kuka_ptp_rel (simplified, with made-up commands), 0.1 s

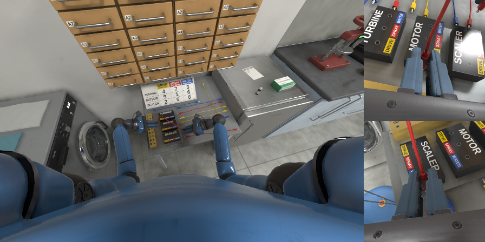R joints 1 -1 102 59 -96 99, 433 -32 92, 1 85 -53, 100 -1 1, 12. L joints 19 3 96 60 -96 97, 491 153 87, 25 -82 -51, -96 -29 0, 12. Torso joints 624. Base. Camera 97 -3 794, 50 -2 -86, -4 -100 0

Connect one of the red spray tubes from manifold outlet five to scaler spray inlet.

R: PTP_REL {A1 -1.74, A2 0.06, A3 -2.03, A4 2.84, A5 2.16, A6 -1.02}
R: GRIP(0.1)
L: PTP_REL {A1 2.39, A2 -0.44, A3 -1.18, A4 2.96, A5 0.00, A6 -1.60}
L: GRIP(0.5)
